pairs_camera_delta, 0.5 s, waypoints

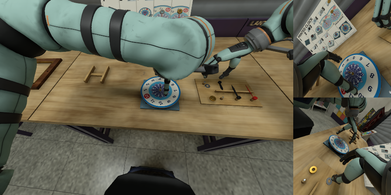R 245 -80 357, -4 63 77, -99 -13 5, 44, tips 13 11 104, 18 67 105, 3 67 105. L 55 -56 348, 4 56 83, 16 82 -55, 81, tips 12 10 103, 18 -89 104, 3 -90 105. Base. Camera 341, -4 -55 -83

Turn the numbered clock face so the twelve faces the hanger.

R: position x=+15 y=-1 z=+14 rotation rx=+5.2 ry=-9.4 rz=-20.1 grip=+1 thumb thumb_x=+0 thumb_y=+0 thumb_z=+0 index index_x=+0 index_y=+1 index_z=+0 | L: position x=+0 y=+0 z=+0 rotation rx=+0.0 ry=-0.1 rz=+0.2 thumb thumb_x=+0 thumb_y=+0 thumb_z=+1 index index_x=+0 index_y=+0 index_z=+0 middle middle_x=+0 middle_y=+0 middle_z=+0
